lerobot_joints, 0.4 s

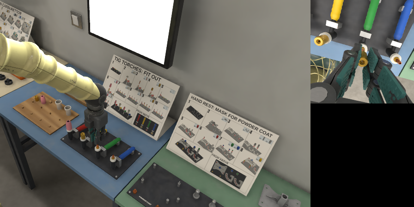R joints 167 19 -14 121 -22 -43 -3, 565 -428 157, 0 0 -100, 0 -100 0, 14. Torso joints 553. Base. Camera 21 -1010 1026, 66 39 -64, 57 -81 10
{"j1.pos": 166.8, "j2.pos": 19.0, "j3.pos": -14.3, "j4.pos": 121.4, "j5.pos": -21.7, "j6.pos": -42.8, "j7.pos": -2.8, "grip.pos": 13, "t1.pos": 552.6, "forward.pos": 0.0, "left.pos": 0.0, "turn_left.pos": 0.0}

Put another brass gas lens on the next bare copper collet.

{"j1.pos": 166.1, "j2.pos": 19.0, "j3.pos": -14.4, "j4.pos": 121.9, "j5.pos": -21.9, "j6.pos": -41.4, "j7.pos": -2.6, "grip.pos": 8, "t1.pos": 552.7, "forward.pos": 0.0, "left.pos": 0.0, "turn_left.pos": 0.0}
